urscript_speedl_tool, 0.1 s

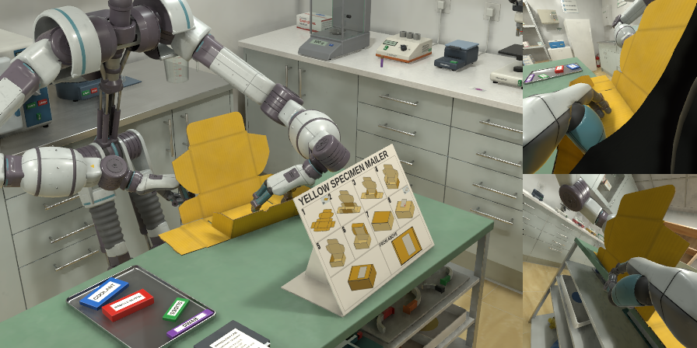R -258 1025 1945, 45 89 2, 89 -45 4, 0, tips 45 96 117, 41 136 150, 7 50 80. L 5 999 1921, -30 88 36, 84 7 54, 82, tips 24 -8 154, 30 -110 155, 7 -110 154. Base. Camera 1905, -1 42 91, 100 2 0

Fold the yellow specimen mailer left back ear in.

speedl(in_tool([-0.090, -0.114, -0.053, 0.01, 0.12, -0.23]), a=5) # right
rq_move(255) # right
set_thumb([0.000, 0.000, 0.000]) # right
set_index([0.000, 0.000, 0.000]) # right
set_middle([0.000, 0.000, 0.000]) # right
speedl(in_tool([0.000, 0.000, 0.000, 0.00, 0.00, 0.00]), a=5) # left
rq_move(77) # left
set_thumb([0.000, 0.000, 0.000]) # left
set_index([0.000, 0.000, 0.000]) # left
set_middle([0.000, 0.000, 0.000]) # left
set_base([0.000, 0.000, 0.00])
